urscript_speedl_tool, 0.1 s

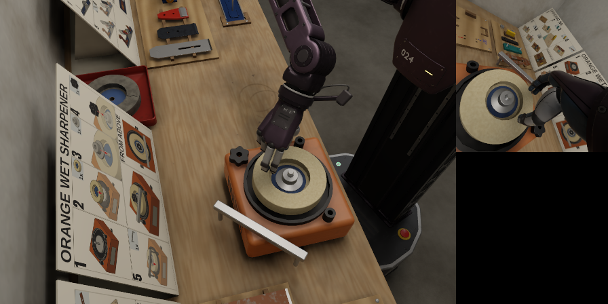R 112 659 443, -2 100 0, -54 -1 -84, 50, tips 12 8 105, 20 70 105, 6 71 105, -9 34 51, -18 33 47. Base. Camera 1676, 2 82 57, 100 -2 0

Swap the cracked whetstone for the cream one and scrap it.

speedl(in_tool([-0.215, 0.006, 0.041, 0.04, 0.03, 0.17]), a=5)
rq_move(96)
set_thumb([0.000, 0.000, 0.000])
set_index([0.000, 0.000, 0.000])
set_middle([0.000, 0.000, 0.000])
set_ring([0.000, 0.006, 0.011])
set_little([0.000, 0.000, 0.000])
set_base([0.000, 0.000, 0.00])
